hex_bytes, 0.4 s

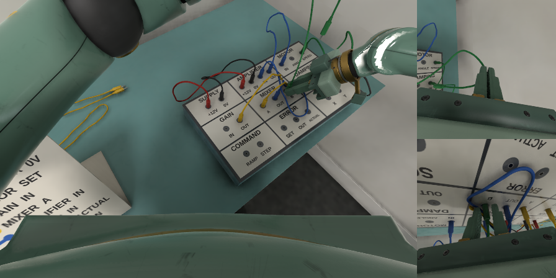R 237 420 346, -52 81 25, -43 0 -90, 20. L 240 140 437, 44 42 79, 54 -83 14, 2. Base. Head 0 66. Camera 501, 0 91 41, 100 0 0

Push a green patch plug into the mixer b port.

7E77F56C2800800800D01800800800800800800FEE800800800800800
